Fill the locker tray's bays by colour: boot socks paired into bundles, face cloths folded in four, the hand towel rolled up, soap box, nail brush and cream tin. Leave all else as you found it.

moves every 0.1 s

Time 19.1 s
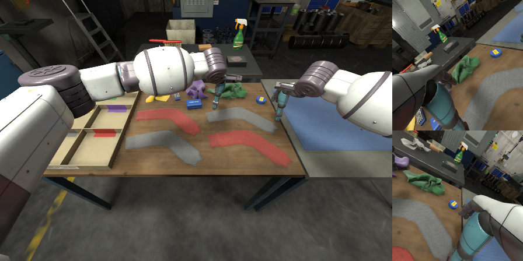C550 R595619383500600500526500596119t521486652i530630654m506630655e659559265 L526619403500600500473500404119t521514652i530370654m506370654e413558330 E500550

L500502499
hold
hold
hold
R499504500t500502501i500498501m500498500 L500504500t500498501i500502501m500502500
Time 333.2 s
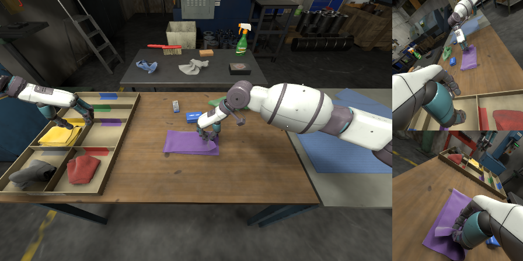C550 R514638355512599499401512511000t523552651i530571654m506569652e631574298 L387604346500600500409500459041t521473654i530411655m506411655e327542233 E500550

R488489501499499493500
R485489501500499493500
R484490500499499493500
R484490501499498494500e481490519
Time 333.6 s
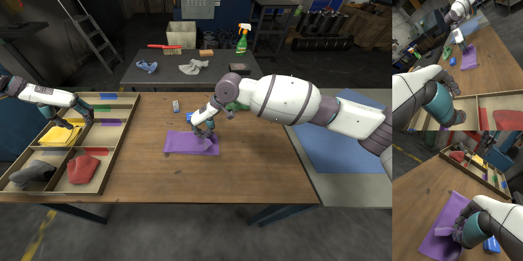C550 R509634355521598498403521509000t523552651i530571654m505569652e624572305 L387604346500600500409500459041t521473654i530411655m506411655e327542233 E500550

R487493501500499495500m501496499
R491495501500499497500
L500500500
Ri499483493m500496498
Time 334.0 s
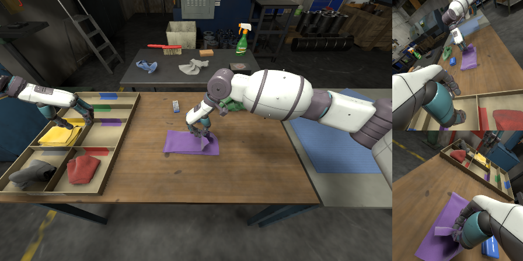C550 R506632356525597498403525508000t522552651i530571654m506568652e620569310 L387604346500600500409500459041t521473654i530411655m506411655e327542233 E500550

hold
hold
hold
R503501500500501501500
R507502500500501503500
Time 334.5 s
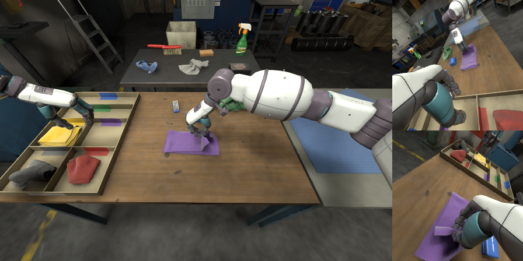C550 R506632356524597498403524508000t523552651i531571654m506568652e620569309 L387604346500600500409500459041t521473654i530411655m506411655e327542233 E500550

R513505500501501505500
R516506499501501506500
R516508498500502507500
R515508499500502508500
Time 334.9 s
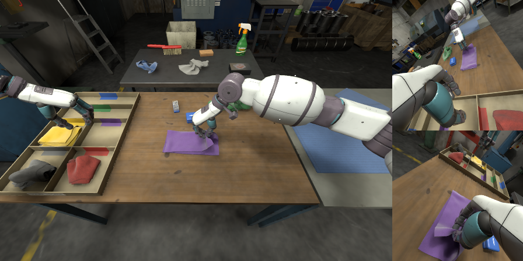C550 R511634356516599499402516510000t523552651i531571654m506569652e627572303 L387604346500600500409500459041t521473654i530411655m506411655e327542233 E500550

R513510499500501508500
R511510499501501507500
R509512498501501506500
R508513498501502505500
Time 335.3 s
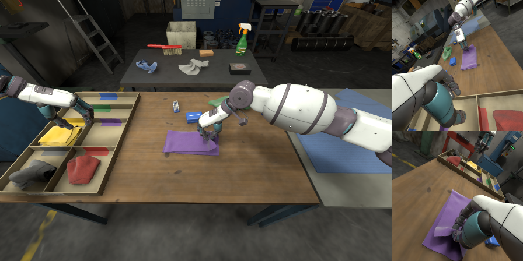C550 R515638355507600499401507512000t523552651i531571654m506569652e633575295 L387604346500600500409500459041t521473654i530411655m506411655e327542233 E500550

R507514498500501504500
R506514498500501503500
R504513499501501503500e505503493
R502510499
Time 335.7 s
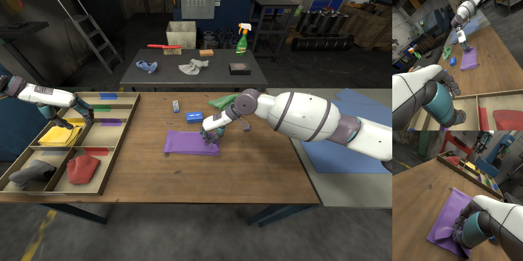C550 R518644354502600500401502514000t522552651i531571654m506569652e636578291 L387604346500600500409500459041t521473654i530411655m506411655e327542233 E500550

R501505500
R501502500500500501500
hold
R500500500
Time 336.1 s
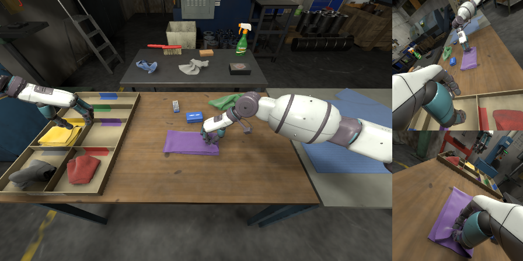C550 R518645354500600500401500514000t522552651i531571654m506569652e637578290 L387604346500600500409500459041t521473654i530411655m506411655e327542233 E500550

hold
Rt502519492i499484494m500497498
R501500499t500508497i499491497m500499500
R502499499t499494501i499501500m500504502
R503499498t499487502i499506501m500508502
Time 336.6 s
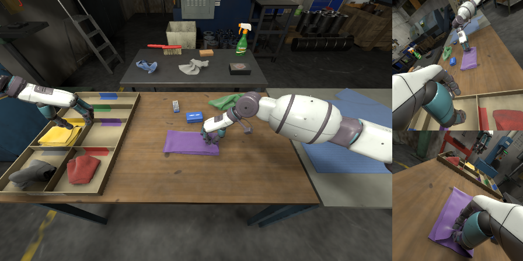C550 R519645354500600500401500514003t521548652i530572654m506571654e637578290 L387604346500600500409500459041t521473654i530411655m506411655e327542233 E500550

R503499499t500490502i499503501m500505502
R503500499t500490501i500506500m500506500
R502500499t500498500i500502500m500501500
R502499499t500496500i500504500m500504500
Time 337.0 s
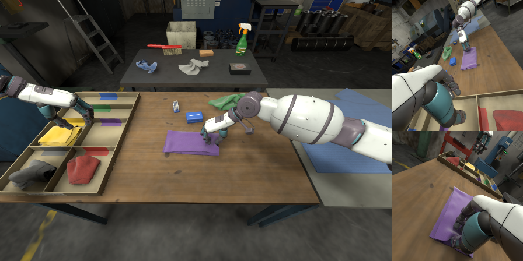C550 R520645353500600500401500514018t521538653i530577655m506577654e638577289 L387604346500600500409500459041t521473654i530411655m506411655e327542233 E500550

R501499499t500494500i500506500m500506500
Rt500492500i500508500m500509500
Rt500494500
R500500500
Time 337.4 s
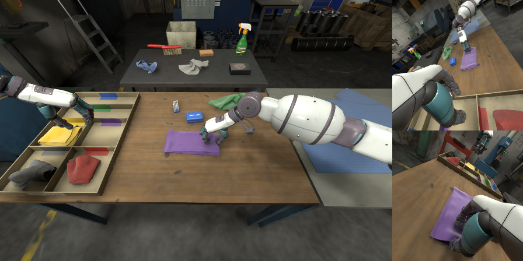C550 R520645353500600500401500514034t521531653i530585655m506586655e638577289 L387604346500600500409500459041t521473654i530411655m506411655e327542233 E500550

hold
Ri500501500
hold
Rt500499500
R499498501
R499496501t500499500i500501500m500501500
R498492501t500498500i500502500m500502500
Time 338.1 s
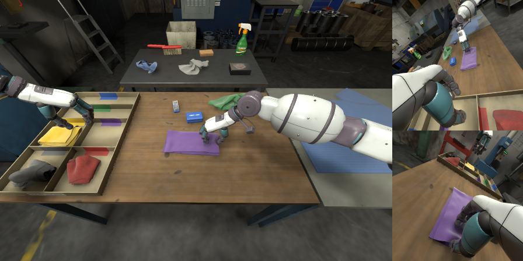C550 R520643353500600500401500514037t521529653i530587655m505587655e638577289 L387604346500600500409500459041t521473654i530411655m506411655e327542233 E500550

R497491501t500499500i500501500m500501500
R497489502t500497500i500502500m500502500
R497490502t500499500i500501500m500501500
R498491502t500497500i500502500m500502500
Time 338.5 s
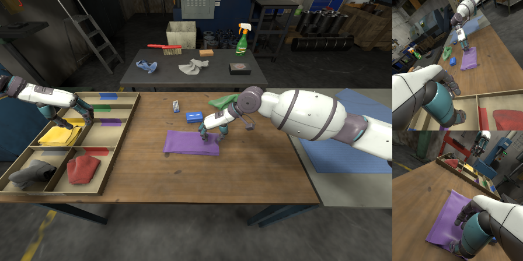C550 R519640354500600500401500514041t521527653i530589655m505589655e637576291 L387604346500600500409500459041t521473654i530411655m506411655e327542233 E500550

R498493501
hold
hold
R500500500
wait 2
R499503500
